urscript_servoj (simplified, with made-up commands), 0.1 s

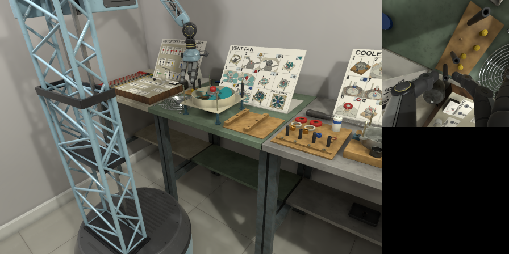R joints -31 79 -33 97 81 32 104, 674 47 880, -1 0 -100, -94 -35 1, 28, tips 0 -27 176, 30 125 157, 0 24 178, -30 125 157. Torso joints 847. Camera -541 -923 1322, 68 58 -45, 61 -79 -8
servoj([-0.5348, 1.3859, -0.5693, 1.6972, 1.4125, 0.5645, 1.8128])
rq_move(209)
set_thumb([0.000, -0.027, 0.176])
set_index([0.030, 0.125, 0.157])
set_middle([0.000, 0.024, 0.178])
set_ring([-0.030, 0.125, 0.157])
set_torso([0.847])

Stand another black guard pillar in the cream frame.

servoj([-0.5345, 1.3854, -0.5689, 1.6978, 1.4135, 0.5640, 1.8119])
rq_move(217)
set_thumb([0.000, -0.024, 0.176])
set_index([0.030, 0.124, 0.157])
set_middle([0.000, 0.020, 0.178])
